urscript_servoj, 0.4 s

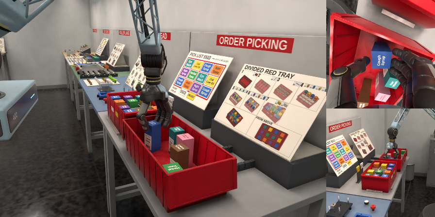R joints 17 46 44 117 -55 37 38, 611 183 129, 2 1 -100, 89 45 3, 58, tips 0 -42 176, 30 39 178, 0 40 179, -30 39 178. Torso joints 628. Base. Camera 380 -726 508, 27 91 -31, 96 -28 2
servoj([0.2904, 0.8105, 0.7667, 2.0489, -0.9595, 0.6519, 0.6623])
rq_move(158)
set_thumb([0.000, -0.042, 0.176])
set_index([0.030, 0.039, 0.178])
set_middle([0.000, 0.040, 0.179])
set_ring([-0.030, 0.039, 0.178])
set_torso([0.628])
set_base([0.000, 0.000, 0.0000])

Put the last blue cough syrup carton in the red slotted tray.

servoj([0.2914, 0.8098, 0.7678, 2.0470, -0.9584, 0.6535, 0.6594])
rq_move(170)
set_thumb([0.000, -0.038, 0.176])
set_index([0.030, 0.036, 0.178])
set_middle([0.000, 0.035, 0.178])
set_ring([-0.030, 0.035, 0.178])
